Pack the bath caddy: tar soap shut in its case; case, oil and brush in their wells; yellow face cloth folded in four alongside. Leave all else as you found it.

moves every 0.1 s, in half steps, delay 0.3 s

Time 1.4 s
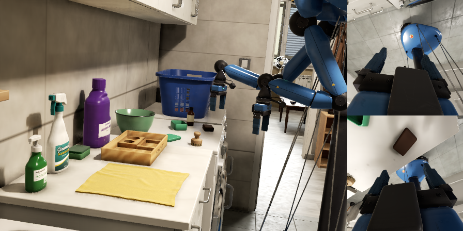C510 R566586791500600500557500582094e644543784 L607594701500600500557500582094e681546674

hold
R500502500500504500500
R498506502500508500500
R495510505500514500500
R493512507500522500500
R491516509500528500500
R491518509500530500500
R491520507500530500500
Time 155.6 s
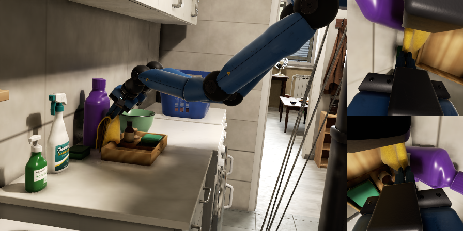C510 R448576659440579510422439514008e560544639 L444576635448576540578561485008e537530564

R518508497 L520508497
R518504497 L519506495
R516502498 L514502498
R510500496 L510502498
hold
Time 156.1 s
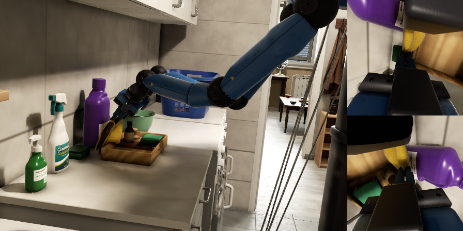C510 R453579658440579510422439514008e565547638 L448579635448576540578561485008e541534562

L502500500
R500500500
hold
hold
hold
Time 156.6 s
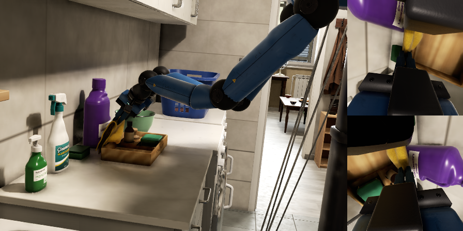C510 R454579658440579510422439514008e567548638 L450579634448576540578561485008e543536562

R506500499 L504498499
R510502498500502500500 L510500496
R514502498 L515502496
R517502495 L517502493
R520502497 L519502493
R522504497 L521504493502498500500
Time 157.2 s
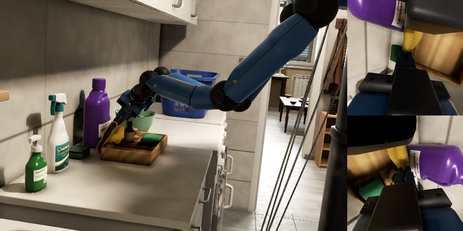C510 R456580658440579510422439515008e568549637 L451579634448576540578561485008e544537561

R522504497 L519506493
R519506495 L519506493
R519506495 L521508493
R520506497 L521508493
R522508497 L521508495
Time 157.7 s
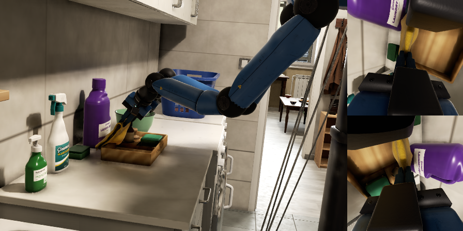C510 R462581656440580510422439515008e573552636 L457581632448576540578561487008e548541559

R522508497 L519508495
R520508497 L519510495
R516506498 L518508497
R512506498 L514506496
R508504501 L508504497
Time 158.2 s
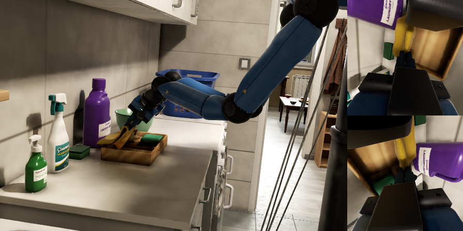C510 R467583655440579510422439515008e578554635 L462583631448576540578561487008e553545556

R504502501
R502500500
hold
hold
hold
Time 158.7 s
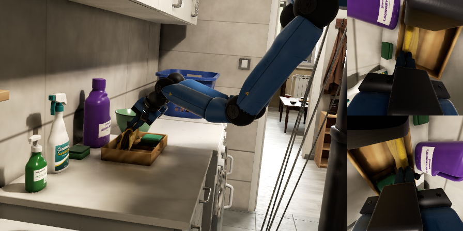C510 R470585655440579510422439515008e581555635 L465585631448576540578561487008e556546555

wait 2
R504502501 L506502499498502502500
R506504501 L510504498
R510508498 L514508496498500500500
R516512498 L515510496
R518514497 L517514495
R518514497 L517514495
R518516497 L517514495
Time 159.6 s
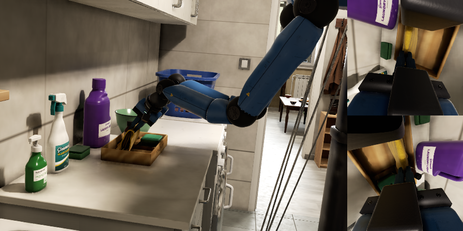C510 R471586655440580510422439515008e583556635 L467586630448576540578561485008e557547554

R518516497 L517514495
R518516497 L517516495
R518516497 L517516495
R518516497 L517516495
R518518497 L517516495
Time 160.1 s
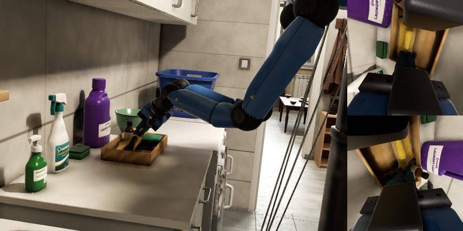C510 R476590654440579510422439515008e588557634 L471590629449576539578561485008e560550552

R516518498 L518518497
R516518499 L518518497
R516518499 L518518497
R516518498 L517518495
R515518496 L515518496
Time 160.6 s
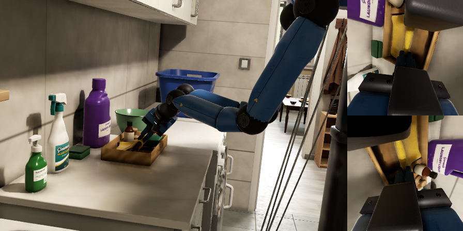C510 R480595653440579510422439515008e594558633 L476595628448576539578561485008e564552550

R514516496 L514514496
R510512498 L510512496
R508508499 L508508499
L504504499
hold
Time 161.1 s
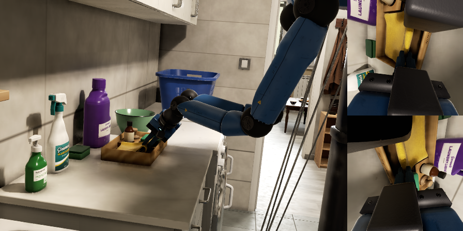C510 R485601652440579510422439515008e598559632 L481600628448576539578561485008e567553548

hold
hold
hold
R500502500 L498506500
R498506500502498500500 L496512501500500502500
R496508501 L494510501
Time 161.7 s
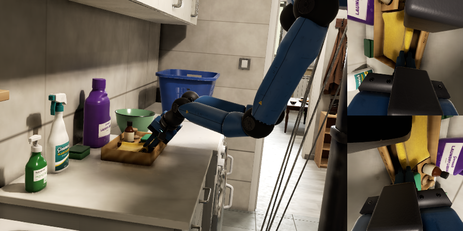C510 R486602652440579510422439515008e599559632 L481601628448576539578561485008e568553548

R494508501 L494508499
hold
R500502500 L500500500
hold
hold
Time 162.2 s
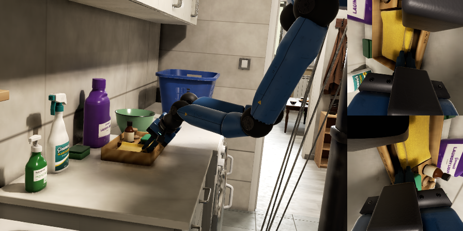C510 R485604652441580510421440513008e598559632 L480604628448576539578561485008e567553548

R500498500500500500509 L500500500500500500509
hold
hold
hold
R500500500500502500505 L502500498500500500505
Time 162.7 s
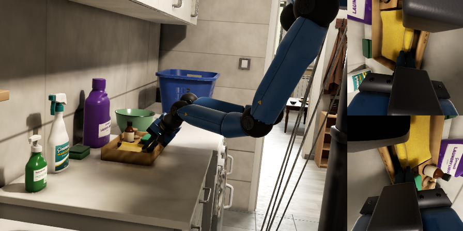C510 R485604652441580510421440513010e598559632 L480604628448576539578561486008e567553548

R500498500 L500498498
R500498500 L498500498
R498494500 L496498499
R498492500 L498494498
R502490500 L502490498
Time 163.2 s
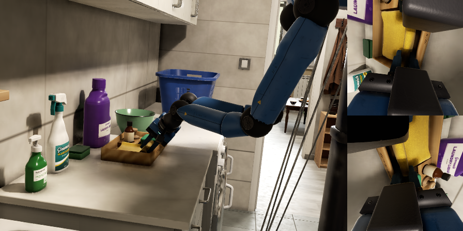C510 R484603652441580511421440514022e598559632 L480603628448576540578561486021e567553548

R506488499 L505488495
R510484498 L509486493
R514482498 L511484490
R518480497 L513482490
R516480498 L515478490
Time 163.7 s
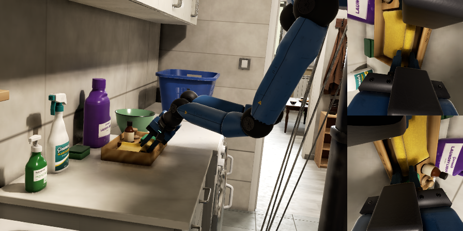C510 R485601652441580511421440514022e598559632 L480601627448576539578561486021e567553548

R512482496 L513482490
R510486496 L509486493
R506492499
L502498500
hold
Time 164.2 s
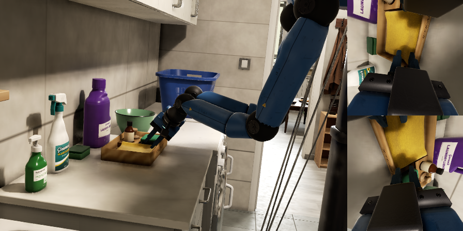C510 R489596651441580511421440514022e601560631 L484596624448576540578561486021e571555545

hold
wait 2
R508492497500500500505 L507488495500500500504
R515482496500500500508 L516476485500500500513
R524472496 L526470470498498500500
R534468499500500500519 L532468457496496499527
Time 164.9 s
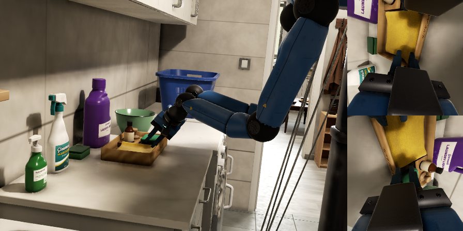C510 R489595651441580511421440514022e602560631 L484595624448576539578561486021e571555544

R546468499500500498500 L535472442491494497500
R553470500497500496516 L536476432486492498517
R557476501497500494500 L535480426483492497500
R559478503499500494516 L533482426485490496514
R559478503499500494500 L533480424485490496500
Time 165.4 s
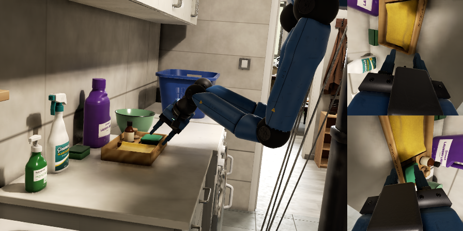C510 R497588651441580511421440514045e608560630 L491588614448578535579560486048e577558538

R559478501499500494513 L536478421485490496512
R557480499499500494500 L535480426486490498500
R553484500499500494507 L530484435486492498506
R539488504 L522488450489494498500
R525492504 L517492465491496497500
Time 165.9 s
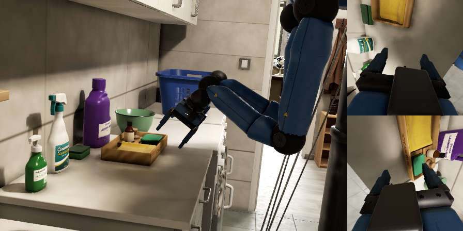C510 R516581651446584509418445515087e619560628 L503581591448583518582555485088e586560529

R512498502500500498500 L507496483
L501500496
R498500500
hold
hold
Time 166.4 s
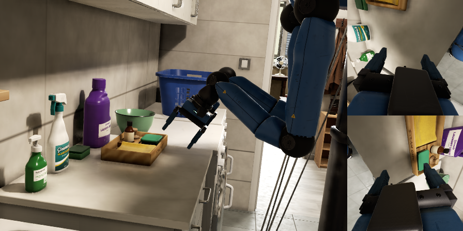C510 R524579652448585509416447515094e625559625 L508579581449585510584552484094e591560524

hold
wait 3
L500500502
hold
hold
hold
